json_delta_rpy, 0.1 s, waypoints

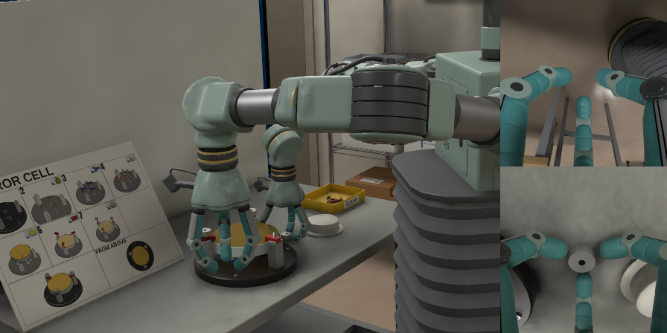R 406 -334 4, -1 0 -100, -98 -22 0, 36, tips 0 -26 133, 23 13 132, -22 13 133. L 534 263 210, 0 0 -100, 0 -100 0, 29, tips 0 23 146, 20 -11 147, -19 -11 147. Base. Camera 491 1294 647, 0 -96 -27, -100 2 -6

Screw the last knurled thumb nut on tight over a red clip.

{"right": {"position": {"x": -0.1, "y": 0.3, "z": -2.6}, "rotation": {"roll": 0.0, "pitch": 0.0, "yaw": -0.6}, "grip": 0.26, "thumb": {"thumb_x": 0.0, "thumb_y": 0.1, "thumb_z": 0.0}, "index": {"index_x": 0.1, "index_y": 0.9, "index_z": -0.4}, "middle": {"middle_x": 0.1, "middle_y": -0.1, "middle_z": 0.1}}, "left": {"position": {"x": -0.3, "y": 0.0, "z": 0.2}, "rotation": {"roll": -0.2, "pitch": -0.1, "yaw": 0.0}, "thumb": {"thumb_x": 0.0, "thumb_y": 0.2, "thumb_z": 0.1}, "index": {"index_x": 0.4, "index_y": -0.1, "index_z": 0.1}, "middle": {"middle_x": -0.3, "middle_y": -0.1, "middle_z": 0.1}}, "base": {"forward": 0.0, "left": 0.3, "turn_left": 0.1}}
